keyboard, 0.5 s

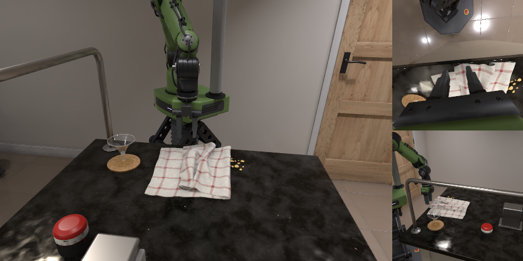R -25 387 804, -1 100 0, 100 1 -5, 40. Camera 1340, 1 42 91, 100 -1 0

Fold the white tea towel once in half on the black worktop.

> a1 f10 q1 l1
